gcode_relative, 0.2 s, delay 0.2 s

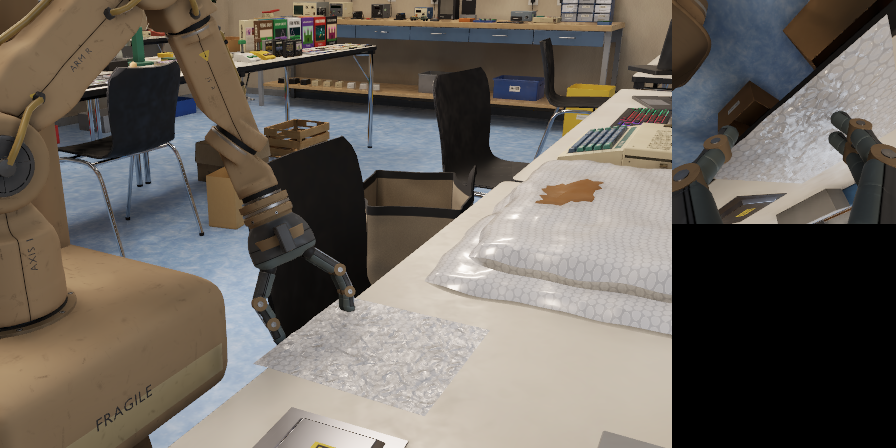R 236 265 754, 45 -1 -89, 59 76 28, 75, tips 0 -45 122, 10 44 123, -10 44 124. Camera 622 -366 1122, -46 83 -32, 87 49 0

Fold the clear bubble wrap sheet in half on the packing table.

G91 G1 X0.0 Y0.0 Z0.0 A0.0 B0.0 C0.0 S75.2
